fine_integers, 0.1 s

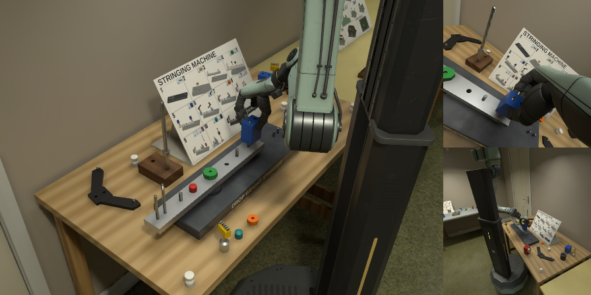R 196 -227 171, 5 -1 -100, 83 -56 4, 34, tips 20 29 149, 31 82 150, 8 82 150, -14 51 67. Base. Camera 209 894 895, 6 -80 -59, -100 -7 1
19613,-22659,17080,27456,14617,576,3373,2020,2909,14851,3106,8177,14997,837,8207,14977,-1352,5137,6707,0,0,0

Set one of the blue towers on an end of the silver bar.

19609,-22611,16671,27452,14614,574,1896,2411,6195,13756,2888,6445,14503,700,6669,14366,-1349,5141,6700,3,0,5
